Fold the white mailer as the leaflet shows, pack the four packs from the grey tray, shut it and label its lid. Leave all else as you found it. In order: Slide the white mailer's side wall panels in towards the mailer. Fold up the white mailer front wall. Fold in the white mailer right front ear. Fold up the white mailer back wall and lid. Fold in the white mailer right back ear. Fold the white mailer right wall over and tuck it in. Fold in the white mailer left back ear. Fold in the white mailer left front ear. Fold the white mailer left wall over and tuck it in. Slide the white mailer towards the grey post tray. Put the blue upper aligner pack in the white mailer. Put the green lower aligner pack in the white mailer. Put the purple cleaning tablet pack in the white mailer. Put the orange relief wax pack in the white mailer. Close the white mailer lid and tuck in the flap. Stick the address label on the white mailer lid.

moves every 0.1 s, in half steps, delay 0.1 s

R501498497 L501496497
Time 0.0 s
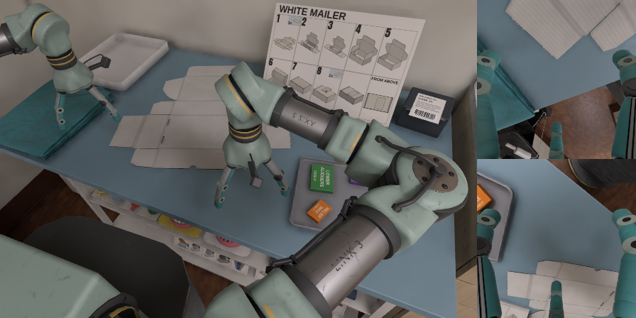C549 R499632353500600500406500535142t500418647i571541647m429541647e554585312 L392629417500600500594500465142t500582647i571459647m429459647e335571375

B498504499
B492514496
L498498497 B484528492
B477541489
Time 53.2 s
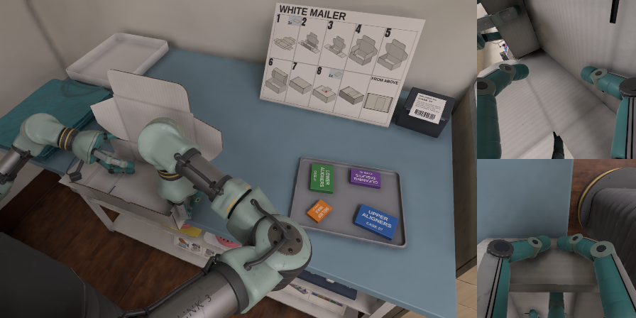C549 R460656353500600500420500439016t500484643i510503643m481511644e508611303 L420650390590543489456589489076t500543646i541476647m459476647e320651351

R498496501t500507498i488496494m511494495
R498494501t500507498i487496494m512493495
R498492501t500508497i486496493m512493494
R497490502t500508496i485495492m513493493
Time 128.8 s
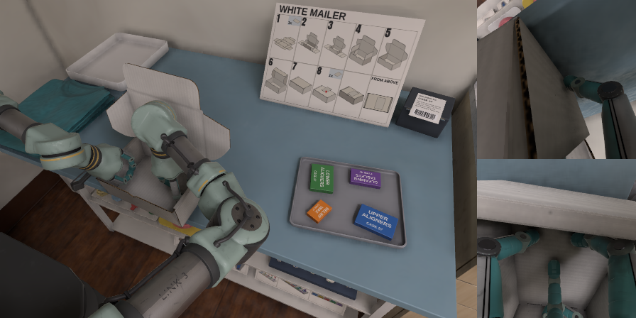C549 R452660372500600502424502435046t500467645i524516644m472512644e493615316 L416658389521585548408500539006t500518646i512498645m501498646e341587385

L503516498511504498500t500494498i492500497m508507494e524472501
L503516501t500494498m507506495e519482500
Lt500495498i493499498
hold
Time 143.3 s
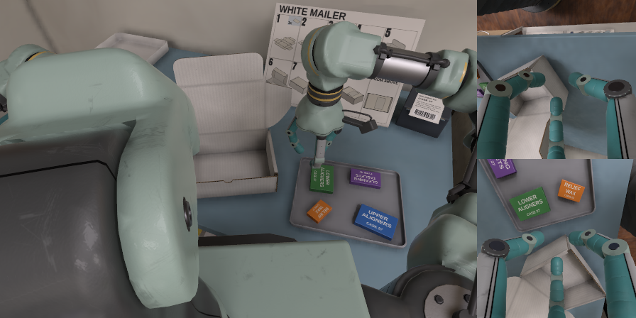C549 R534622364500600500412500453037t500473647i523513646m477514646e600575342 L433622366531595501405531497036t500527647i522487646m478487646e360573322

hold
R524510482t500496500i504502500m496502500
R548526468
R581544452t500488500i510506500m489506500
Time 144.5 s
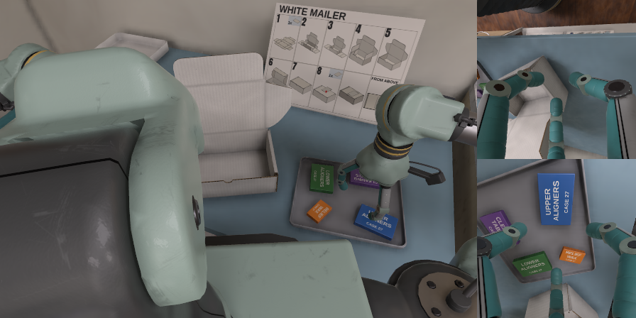C549 R565641346500600500412500453084t500450647i543525646m457525647e625588310 L433622366531595501405531497037t500527647i523487646m477487647e360573322

R505500497
hold
hold
R505528497
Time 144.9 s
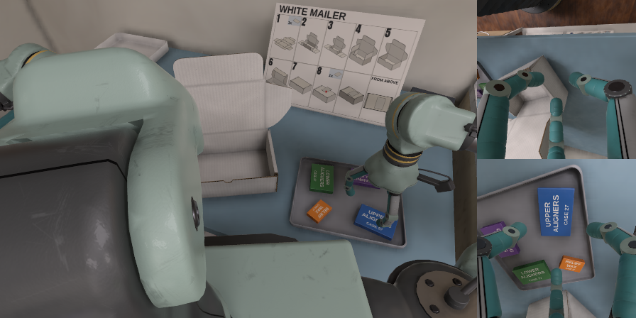C549 R567642345500600500412500452085t500450647i544525646m456525647e627588307 L433622366531595500405531497037t500527647i523487646m477487647e360573322

R508556495
R508576495
R507574496
R503564498
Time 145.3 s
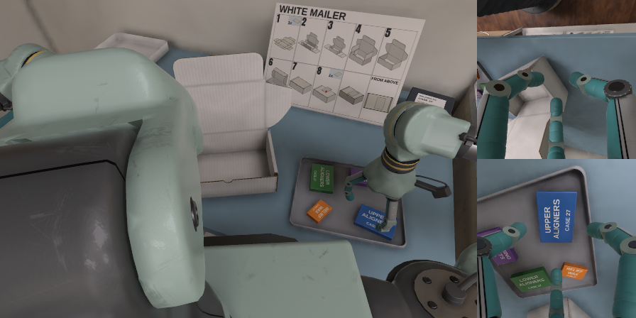C549 R568648344500600500412500453085t500450647i544525646m456525647e627591305 L433622366531595500405531497037t500527647i523487646m477487647e360573322

R502552499
R499534498
hold
hold
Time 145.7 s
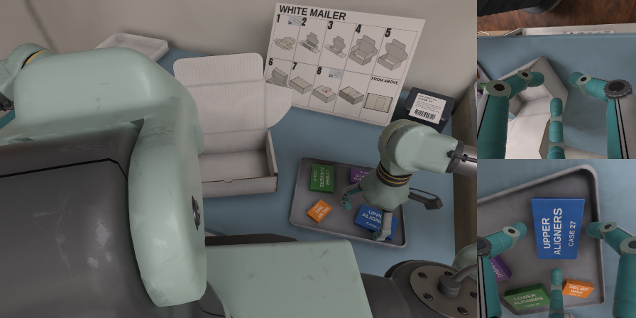C549 R569657345500600500412500453085t500450647i544525646m456525647e627595305 L433622366531595500405531497037t500527647i523487646m477487647e360573322

Rt500504500i496498500m504498500
Rt500512500i490494501m510494500
Rt500512500i490494501m510494500
Rt500512500i490494500m510494500
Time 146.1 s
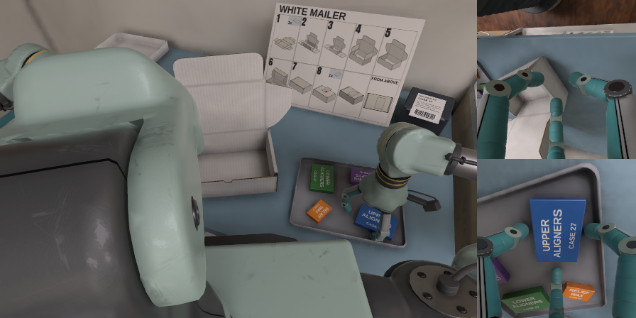C549 R569658344500600500412500453070t500458647i537522647m462522647e627596305 L433622366531595500405531497037t500527647i523487646m477487647e360573322

Rt500501499i499499499m501500499
Rt500506498i492494497m506497498
Rt500512496i484489495m512493496
Rt500516495i481486493m517490494
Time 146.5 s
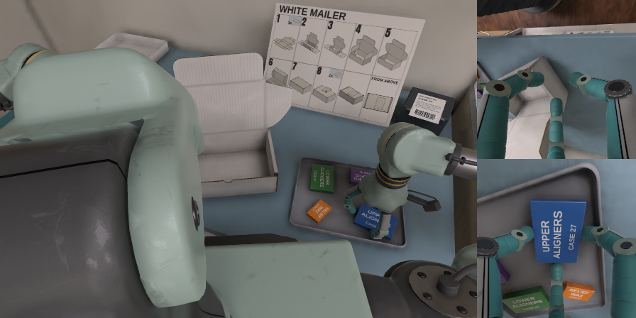C549 R569658344500600500412500453062t500460647i535521647m468519646e627596305 L433622366531595500405531497037t500527647i523487646m477487647e360573322

Rt500516496i483486494m513493496
Ri483485494
Rm511494496
Ri484485494
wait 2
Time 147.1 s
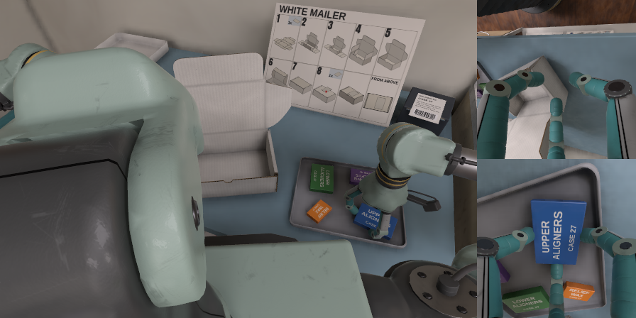C549 R569658345500600500412500453057t500462646i533521646m473516645e627596304 L433622366531595500405531497037t500527647i523487646m477487647e360573322

R489456505500506500500
R471418514500516500500i484484494
R439394531500530500500
R410398545500544500500
R389410556500556500500
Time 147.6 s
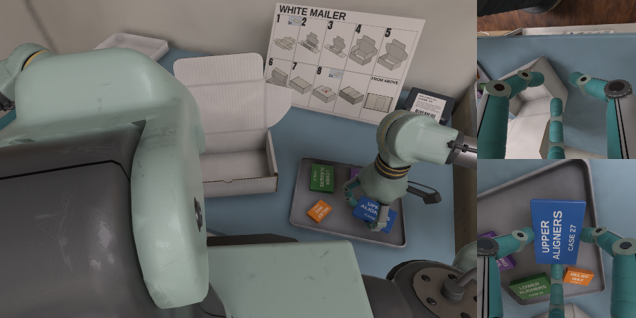C549 R564648347500600500408500461057t500462646i533520646m473516644e623591313 L433622366530595501405530497037t500527647i523487646m477487647e360573322

R379418563500560500500
R375424565500562500500i484483494m510494497
R374428566500562500500
R372438572500560500500
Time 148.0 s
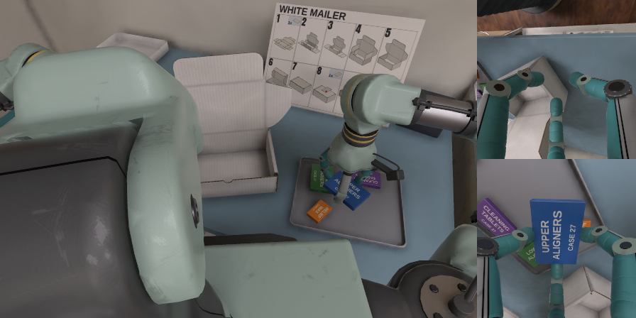C549 R546636357500600500400500491057t500461646i534520646m473516644e609582334 L433622366530595500405530497037t500527647i523487646m477487647e360573322

R372450579500560500500e378452602
R374478581500558500500 Le501496502
R372504579501556502500
R368522568501546502500
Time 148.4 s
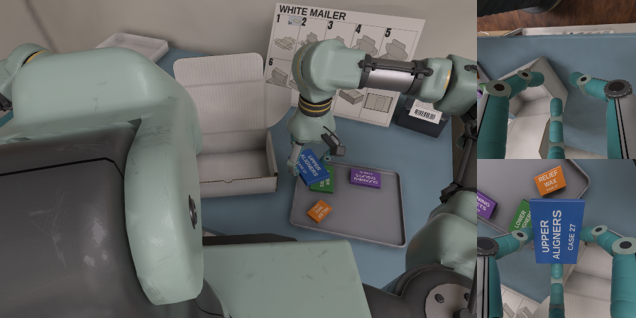C549 R529629368500600499402500518057t500461646i534520646m473516644e595576345 L433622366531595501405531497037t500527647i523487646m477487647e360573322

R361528555501536502500
R354520543501524502500
R348510535501516502500i484483494
R345502530501510502500e347506541
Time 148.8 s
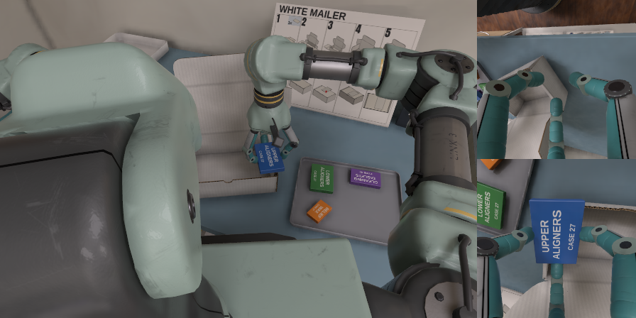C549 R505633378500600499409501541057t500461646i534520646m473516644e569576358 L433622366531595500405531497037t500527647i523487646m477487647e360572321

R347502529503508501500e343512531
R362526526e360528520
R384556521503504501500m508493497e379552512
R425596513
